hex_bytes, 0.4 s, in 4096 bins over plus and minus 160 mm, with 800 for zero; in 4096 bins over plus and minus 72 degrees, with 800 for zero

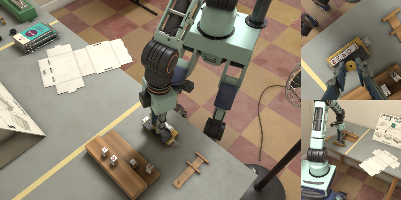R 21 688 435, 0 100 0, 41 0 -91, 25. Base. Camera 1557, 0 79 61, 100 0 0

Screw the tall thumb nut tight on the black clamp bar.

8008008007FD80DC1EFF7800800800
